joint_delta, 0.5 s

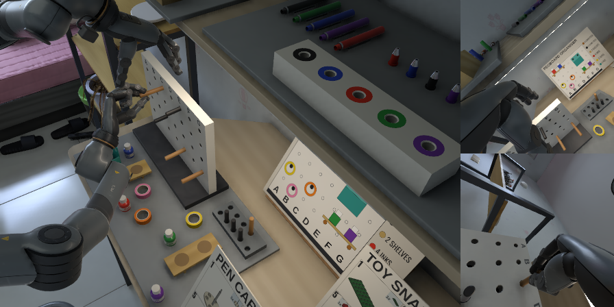R joints 69 28 -90 78 -73 -57 92, 642 141 241, 99 13 7, -15 75 64, 0, tips 17 39 123, 24 53 124, 6 57 125, -14 43 57. L joints 97 32 -53 83 63 -99 65, 630 -38 433, 0 0 -100, -100 0 0, 96, tips 17 13 122, 29 -106 123, 6 -107 125, -18 -107 121. Torso joints 730. Camera 476 -727 921, 30 62 -73, 90 -44 0

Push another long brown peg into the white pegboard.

R504495501484497506511499t500514495i500496498m500489494r500500500 L500500500499500501499500
